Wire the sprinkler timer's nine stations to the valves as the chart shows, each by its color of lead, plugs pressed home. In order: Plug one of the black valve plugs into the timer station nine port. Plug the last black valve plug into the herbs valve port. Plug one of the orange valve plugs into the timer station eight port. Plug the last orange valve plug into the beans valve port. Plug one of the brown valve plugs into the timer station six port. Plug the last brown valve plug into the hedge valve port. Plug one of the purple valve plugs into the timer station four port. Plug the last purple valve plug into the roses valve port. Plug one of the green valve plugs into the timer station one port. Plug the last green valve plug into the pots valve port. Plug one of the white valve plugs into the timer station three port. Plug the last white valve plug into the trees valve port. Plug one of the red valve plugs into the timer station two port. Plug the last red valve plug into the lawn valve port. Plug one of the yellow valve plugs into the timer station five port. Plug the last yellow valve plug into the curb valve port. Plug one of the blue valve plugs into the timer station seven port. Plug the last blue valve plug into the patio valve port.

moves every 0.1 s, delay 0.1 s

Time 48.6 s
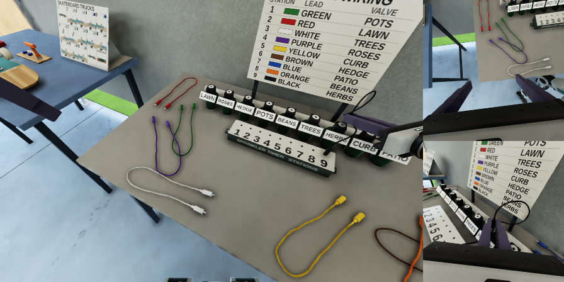C549 R607590351478539589597499524012e639538222 L409557323515594531590500456128e366519240 E500550

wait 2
R501503500
R501507500
R501509500
R501510500
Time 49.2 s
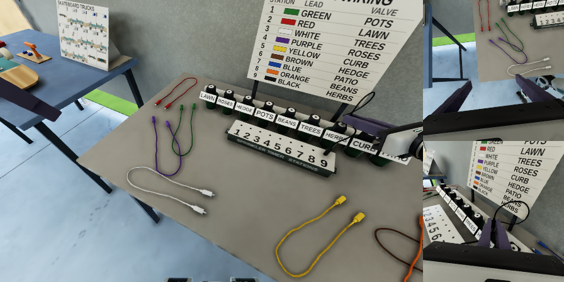C549 R607591351478539590597499524012e639539223 L409557323515594531590500456128e366519240 E500550

R501512500
R501514500
hold
hold
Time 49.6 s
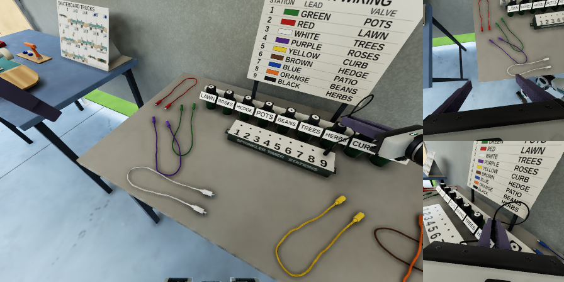C549 R607593352478537590597499525012e638542223 L409557323515594531590500456128e366519240 E500550

R501507500
R501504499
R500501499
R500499499
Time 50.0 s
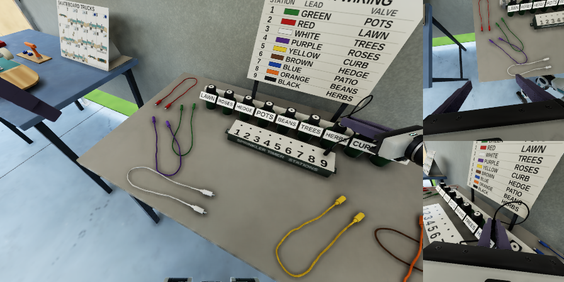C549 R607593351478537590597499524012e638541223 L409557323515594531590500456128e366519240 E500550

R500498499
hold
hold
hold
